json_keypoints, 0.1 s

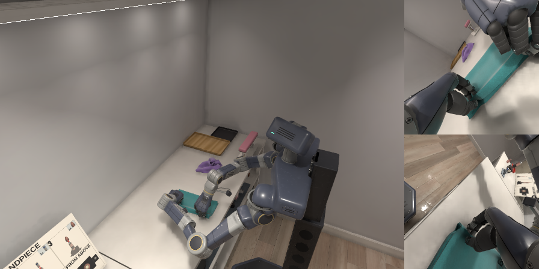R 411 68 21, 21 -20 -96, 2 98 -20, 2, tips 13 33 125, 24 51 125, 6 50 126, -10 40 63, -21 39 57. L 578 70 23, 26 -25 -93, 4 97 -24, 3, tips 15 -37 125, 24 -58 125, 6 -52 127, -10 -40 62, -21 -40 56. Base. Camera -36 1060 1179, 37 -78 -51, -90 -44 2
{"right": {"points": [385.4, 91.5, 136.1, 410.5, 57.1, 23.4, 411.0, 79.1, 19.0], "thumb": [13.3, 32.9, 125.0], "index": [23.7, 50.6, 125.3], "middle": [6.1, 50.1, 125.9], "ring": [-9.8, 40.1, 63.4], "little": [-20.8, 39.0, 56.7]}, "left": {"points": [547.2, 99.2, 134.7, 578.6, 80.7, 19.8, 577.6, 58.6, 25.3], "thumb": [14.8, -37.3, 124.8], "index": [23.7, -57.9, 125.4], "middle": [5.8, -52.4, 126.7], "ring": [-9.7, -40.4, 62.3], "little": [-21.1, -39.8, 55.9]}, "base": [0.0, 0.0, 0.000]}

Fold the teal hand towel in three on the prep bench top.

{"right": {"points": [385.5, 91.8, 135.3, 410.5, 58.5, 22.3, 410.9, 78.2, 18.4], "thumb": [16.5, 49.0, 120.4], "index": [22.3, 45.3, 123.4], "middle": [5.4, 43.3, 122.3], "ring": [-9.9, 40.5, 61.2], "little": [-20.3, 40.0, 54.6]}, "left": {"points": [548.0, 100.5, 132.8, 579.4, 81.0, 18.2, 578.6, 61.6, 23.0], "thumb": [16.2, -49.6, 120.7], "index": [22.8, -52.8, 123.7], "middle": [5.3, -43.5, 122.5], "ring": [-9.7, -40.4, 59.3], "little": [-21.1, -40.8, 53.9]}, "base": [0.0, 0.1, 0.000]}
